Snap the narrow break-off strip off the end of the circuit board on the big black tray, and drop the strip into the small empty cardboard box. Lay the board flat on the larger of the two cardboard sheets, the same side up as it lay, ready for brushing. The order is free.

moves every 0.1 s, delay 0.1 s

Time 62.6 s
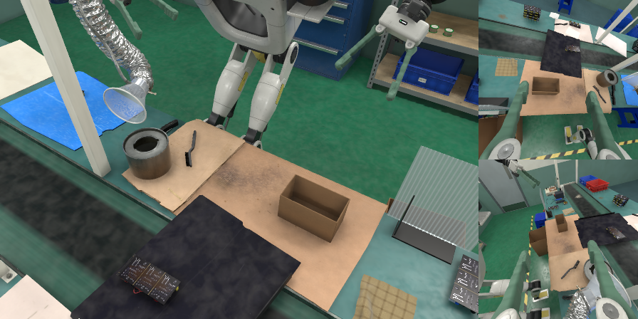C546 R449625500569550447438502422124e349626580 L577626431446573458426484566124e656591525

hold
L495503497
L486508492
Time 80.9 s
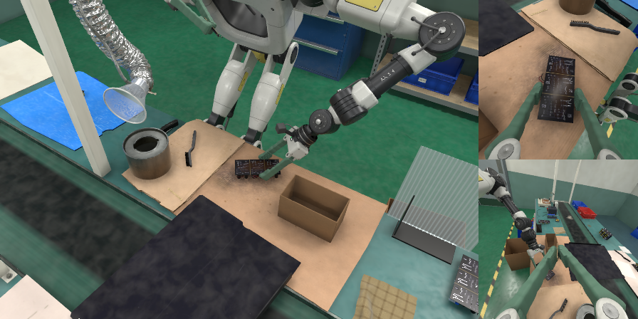C546 R487617479560540431439468428000e367591547 L525725455434575499499501600073e634617469

hold
hold
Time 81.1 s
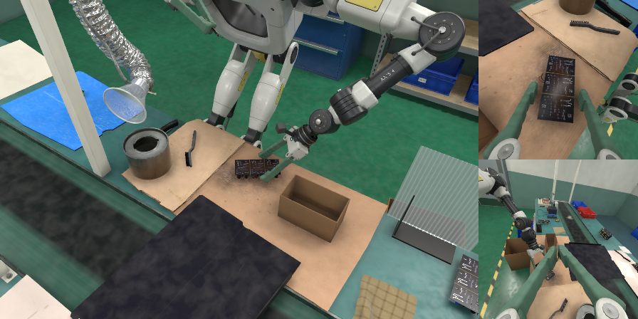C546 R487617479560540431439468428000e367591547 L525725455434575499499501600090e634617469

hold
L500498500
L500490500
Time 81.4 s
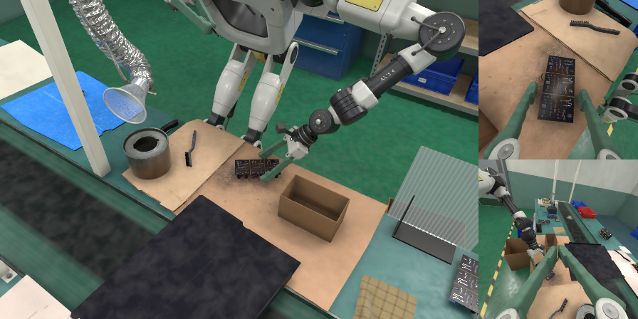C546 R487617479560540431439468428000e367591547 L525724455434575499499501600090e634617469

L499480500500500500460
L498470501500501501460
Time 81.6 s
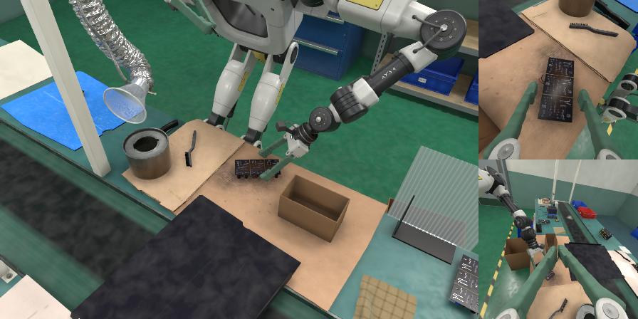C546 R487617479560540431439468428000e367591547 L525723455434575499499501600090e634616469

L496461502500502502460
L494454502500506505460
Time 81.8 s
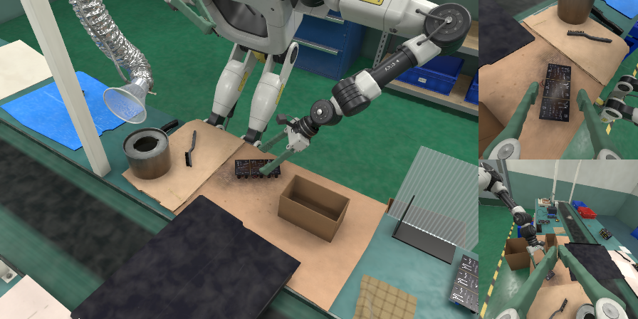C546 R487617479560540431439468428000e367591547 L525714455433574499500501600079e636613471

L492450503499510508460
L491449504498512509466
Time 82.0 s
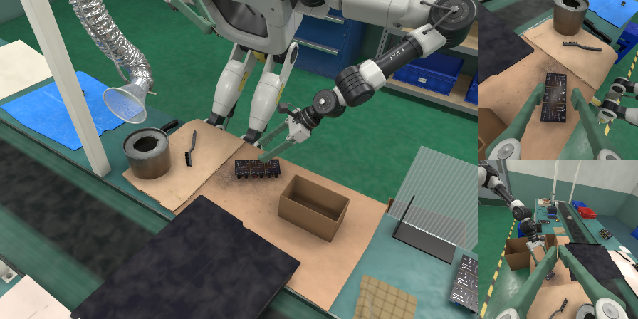C546 R487617479560540431439468428000e367591547 L523703456430571503506502600052e639609474

Re499500500 L490448505498513510500e508492512
L489449506499514511500e505496509
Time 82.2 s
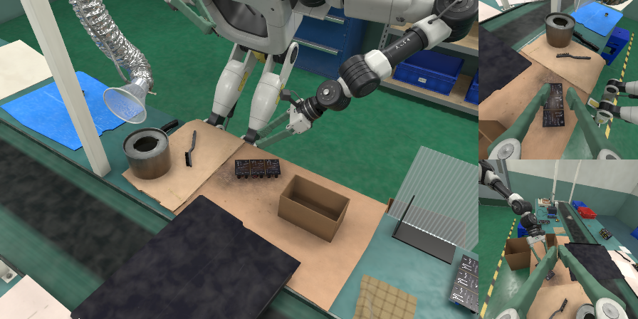C546 R487617479560540431439468428000e367591547 L521692457426567508514504599029e641606477

L488448506499515512500e503497505
L489451506499515512500e500498501
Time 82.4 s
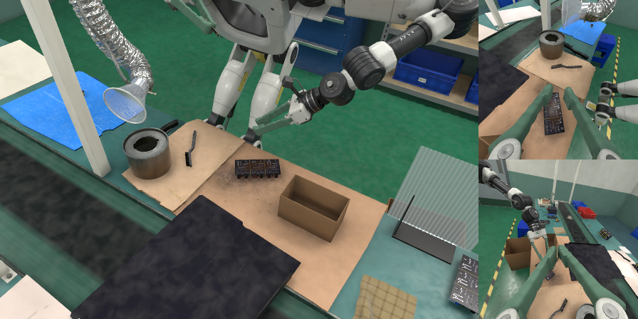C546 R487617479560540431439468428000e367591547 L519680458422561515524507597025e642605479

L489452506498514512500e498500500
L488452506498514512500
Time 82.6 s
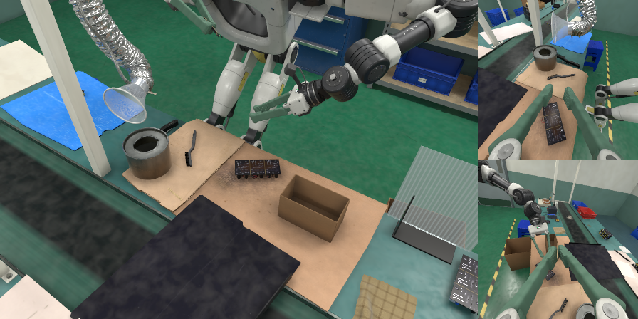C546 R487617479560540431439468428000e367591547 L517672459420555521532510594025e643604480

L488452507499514512500
L487452508499514511500
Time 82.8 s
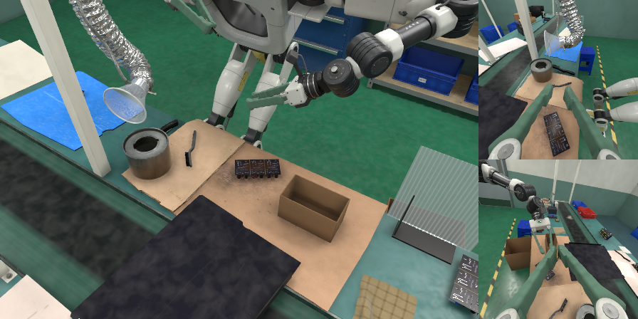C546 R487617479560540431439468428000e367591547 L514659461417547531542516589025e642604479

L486451508498514511500
L484451509498514511500
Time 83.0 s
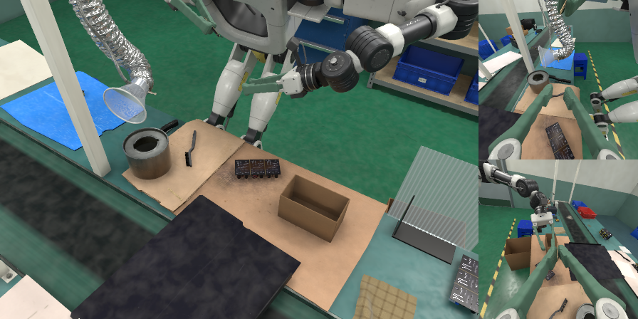C546 R488617479560540431439468428000e367591547 L511648463418541539550521584025e641605477

L483452511499513511500
L481455512499510509500
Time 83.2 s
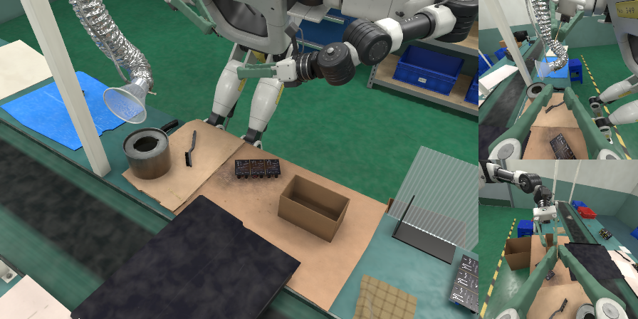C546 R487617479560540431439468428000e367591547 L508639464419537545555525579025e638605474

L480459514500508507500
R500500500 L478467515
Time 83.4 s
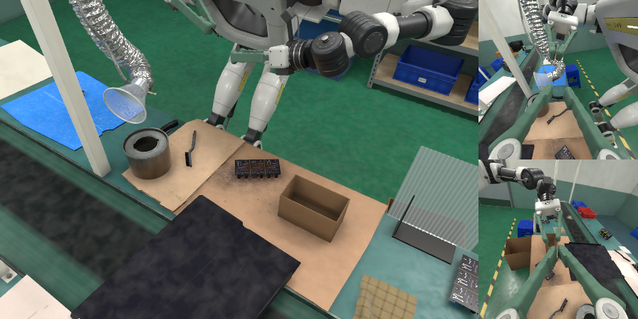C546 R487617479560540431439468428000e367591547 L503627468421531552560531574025e635605470

L478476515
L479485514500500501500
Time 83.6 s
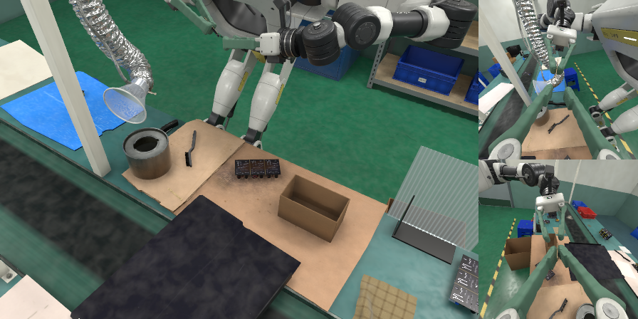C546 R487617479560540431439468428000e367591547 L498620471422529555562531572025e632606466

L482494512
L486499509
